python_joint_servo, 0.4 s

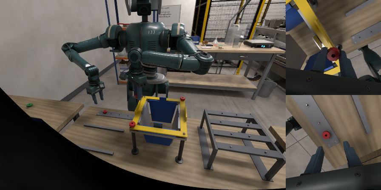R joints 68 67 -95 126 -112 75 -11, 327 -262 138, 0 0 -100, 96 -29 0, 44. L joints 77 23 -79 107 -100 99 40, 399 39 258, 0 -1 -100, -66 -75 1, 28. Torso joints 489. Base. Camera 963 224 613, -83 -23 -52, -25 97 -4
right.servo_j([1.181, 1.176, -1.654, 2.203, -1.962, 1.315, -0.195])
right.gripper.move(0.044)
left.servo_j([1.339, 0.400, -1.371, 1.863, -1.748, 1.723, 0.705])
left.gripper.move(0.028)
torso.move(0.489)
base.move(0.000, 0.000, 0.000)

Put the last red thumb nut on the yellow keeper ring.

right.servo_j([1.049, 1.131, -1.730, 2.171, -2.141, 1.206, -0.191])
left.servo_j([1.333, 0.604, -1.329, 1.784, -1.745, 1.706, 0.688])
left.gripper.move(0.000)
